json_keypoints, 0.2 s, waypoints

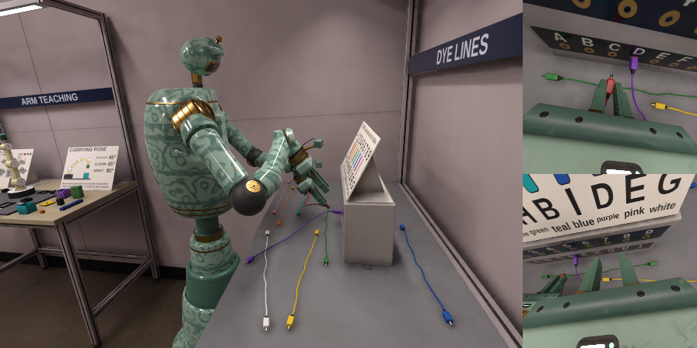R 445 -241 208, 60 -15 -78, -25 -97 -1, 30. L 489 -61 79, 57 -23 -79, -38 -92 0, 13. Base. Camera 182 -1105 528, 6 96 -28, 99 -8 -8
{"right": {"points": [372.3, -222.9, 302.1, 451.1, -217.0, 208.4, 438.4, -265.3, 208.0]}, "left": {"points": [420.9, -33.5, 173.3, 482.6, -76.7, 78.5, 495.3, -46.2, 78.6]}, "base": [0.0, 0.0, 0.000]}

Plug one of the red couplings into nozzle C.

{"right": {"points": [372.5, -223.2, 301.9, 451.3, -217.2, 208.2, 438.7, -265.6, 207.8]}, "left": {"points": [436.7, -45.2, 164.9, 503.6, -77.1, 70.0, 509.8, -58.1, 70.1]}, "base": [0.1, 0.0, 0.000]}
